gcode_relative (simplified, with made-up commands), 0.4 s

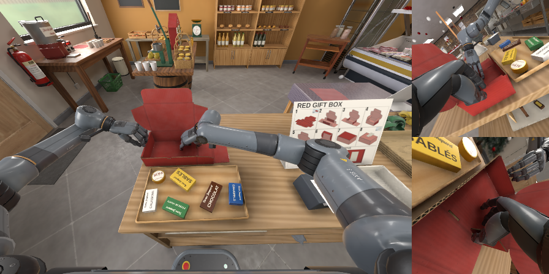R 588 62 846, 36 -11 -93, -4 99 -13, 51, tips 17 21 124, 30 110 120, 6 66 121, -15 79 121. L 547 296 908, -3 -36 -93, -5 93 -36, 6, tips 16 -34 124, 24 -57 125, 6 -56 125, -14 -59 121. Base. Head 0 46. Camera 126 -2 1381, 70 0 -72, 0 -100 0

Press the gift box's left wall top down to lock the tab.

T1 G91 G1 X0.0 Y0.0 Z0.0 A0.0 B0.0 C0.0 S56.1
T1 M100 (index) 0.0 1.2 -0.2
T1 M100 (middle) 0.0 11.1 0.5
T2 G91 G1 X0.0 Y0.0 Z0.0 A0.0 B0.0 C0.0 S14.4
T2 M100 (index) 0.9 -12.2 1.1
T2 M100 (middle) 0.0 -7.4 -1.4
